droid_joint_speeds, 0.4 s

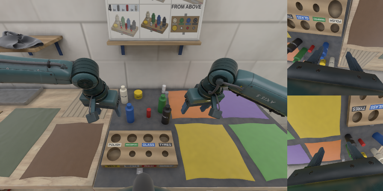R joints 69 51 -64 116 -111 94 -129, 465 -203 1006, 28 4 -96, -15 99 0, 73. L joints 110 41 -111 118 85 -70 69, 444 135 1014, 27 -4 -96, 14 99 0, 73. Torso joints 425. Base. Head 0 39. Camera 115 0 1364, 78 0 -63, 0 -100 0

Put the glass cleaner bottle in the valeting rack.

[0.00, -0.14, -0.05, 0.03, -0.16, -0.04, 0.09, 0.34, -0.16, -0.30, 0.01, -0.20, -0.23, 0.12, 0.12, 0.34, 0.000, 0.000, 0.000, 0.000, 0.00, 0.00]
